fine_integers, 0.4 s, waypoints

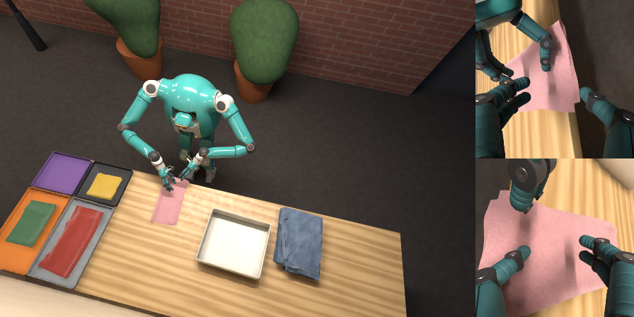R 509 13 841, 42 55 -72, 84 7 54, 66, tips 0 -42 146, 12 41 147, -12 41 147. L 429 69 853, 52 -49 -69, -72 17 -67, 66, tips 0 43 146, 12 -41 146, -12 -41 147. Base. Camera 1098 512 2483, -48 -6 -87, -23 97 5
50922,1336,84109,-17862,-22953,-11724,6560,0,-4174,14560,1151,4057,14699,-1152,4135,14668,42856,6871,85262,-15448,22715,-11381,6626,0,4267,14588,1152,-4064,14648,-1152,-4075,14656,0,0,0

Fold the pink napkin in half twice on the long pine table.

50918,1332,83876,-17863,-22954,-11720,6600,0,-4229,14542,1151,4134,14675,-1151,4113,14657,42853,6864,85260,-15448,22717,-11383,6662,0,4314,14575,1152,-4098,14651,-1151,-4108,14659,19,20,2
